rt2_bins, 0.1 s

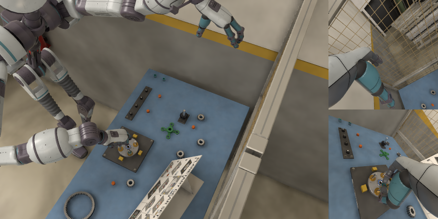R 677 -157 73, 0 1 -100, 62 78 1, 4, tips 25 40 133, 27 72 135, 9 56 80. L 952 189 668, 7 17 -98, -98 -15 -10, 119, tips 21 14 152, 30 -130 154, 6 -130 154. Camera 1253 -598 1458, -31 45 -84, 83 56 -1

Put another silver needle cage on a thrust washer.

0 128 128 128 128 128 128 255 128 128 128 128 128 128 128 128 128 128 128 128 128 128 128 0 128 128 128 128 128 128 128 128 128
